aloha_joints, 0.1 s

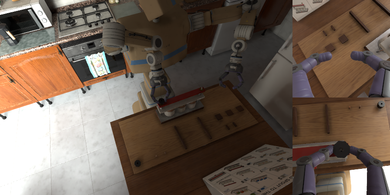R joints 136 5 -112 125 -70 2 -56, 397 -126 201, 53 -8 -85, -14 -99 1, 27, tips 0 -22 146, 0 22 146. L joints 126 61 -122 122 -45 -3 -154, 463 269 182, 53 -36 -76, -56 -83 0, 34, tips 0 26 130, 0 -25 131. Torso joints 526. Base. Camera 860 -330 963, -55 14 -82, 35 94 -7
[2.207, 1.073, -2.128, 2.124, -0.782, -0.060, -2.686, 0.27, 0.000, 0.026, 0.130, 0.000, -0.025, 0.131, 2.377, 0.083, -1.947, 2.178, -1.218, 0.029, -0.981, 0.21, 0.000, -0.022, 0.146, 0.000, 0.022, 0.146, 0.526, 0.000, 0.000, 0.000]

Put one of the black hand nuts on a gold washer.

[2.207, 1.072, -2.128, 2.124, -0.783, -0.060, -2.686, 0.27, 0.000, 0.026, 0.130, 0.000, -0.026, 0.131, 2.365, 0.078, -1.954, 2.183, -1.217, 0.013, -0.972, 0.10, 0.000, 0.003, 0.135, 0.000, -0.014, 0.128, 0.526, 0.000, 0.000, 0.000]
